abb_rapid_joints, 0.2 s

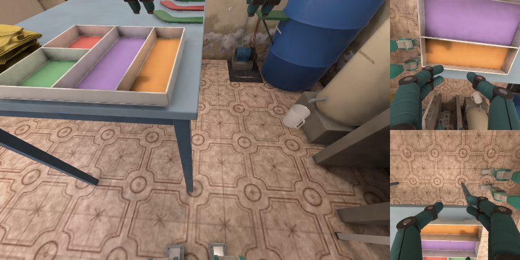R joints 107 47 -97 88 -74 73 60, 501 -105 147, 2 0 -100, -100 1 -2, 44, tips 0 -31 145, 12 30 147, -12 30 147. L joints 114 42 -106 85 -66 67 57, 505 84 150, 2 -1 -100, 100 -1 2, 44, tips 0 31 145, 12 -29 147, -12 -30 147. Torso joints 483. Base. Head 0 54. Camera 181 0 209, 58 0 -81, 0 -100 0
T_ROB_R: MoveAbsJ [106.8,46.6,-96.6,88.3,-74.2,72.8,60.0], vmax, fine, tool0;
T_ROB_R: g_MoveTo 43.6;
T_ROB_R: Set_thumb [0.0,-31.1,145.3];
T_ROB_R: Set_index [11.5,29.6,146.6];
T_ROB_R: Set_middle [-11.5,29.7,146.6];
T_ROB_L: MoveAbsJ [113.8,42.1,-106.3,85.3,-66.0,67.0,56.7], vmax, fine, tool0;
T_ROB_L: g_MoveTo 43.7;
T_ROB_L: Set_thumb [0.0,31.2,145.3];
T_ROB_L: Set_index [11.5,-29.4,147.0];
T_ROB_L: Set_middle [-11.5,-29.9,147.0];
Set_torso [483.2];
Set_base [0.0,0.0,0.0];
Set_head [-0.1,54.4];

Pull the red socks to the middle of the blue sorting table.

T_ROB_R: MoveAbsJ [106.7,46.7,-96.6,88.3,-74.2,72.8,59.9], vmax, fine, tool0;
T_ROB_R: g_MoveTo 43.4;
T_ROB_R: Set_thumb [0.0,-31.2,145.3];
T_ROB_R: Set_index [11.5,29.6,146.5];
T_ROB_R: Set_middle [-11.5,30.4,146.5];
T_ROB_L: MoveAbsJ [113.8,42.0,-106.3,85.2,-65.9,67.0,56.7], vmax, fine, tool0;
T_ROB_L: g_MoveTo 43.8;
T_ROB_L: Set_thumb [0.0,31.2,145.2];
T_ROB_L: Set_index [11.5,-29.5,147.0];
T_ROB_L: Set_middle [-11.5,-30.2,146.9];
Set_base [1.0,-14.4,2.3];
Set_head [-0.1,54.3];
